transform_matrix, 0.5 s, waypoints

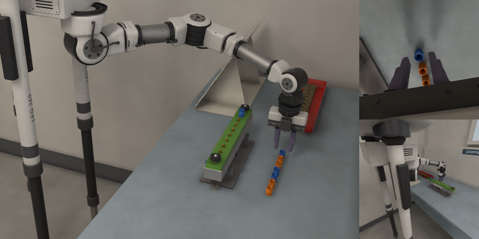R 828 157 45, 0 1 -100, 100 -2 0, 34. Base. Camera 921 -1127 797, -29 83 -47, 94 34 3
matrix: 0.022 1.000 0.004 0.828 1.000 -0.022 0.006 0.157 0.006 0.003 -1.000 0.045; gripper: 0.034
base: 0.000 0.000 0.000

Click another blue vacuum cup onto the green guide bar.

matrix: 0.021 1.000 0.005 0.827 1.000 -0.021 0.007 0.157 0.007 0.005 -1.000 0.017
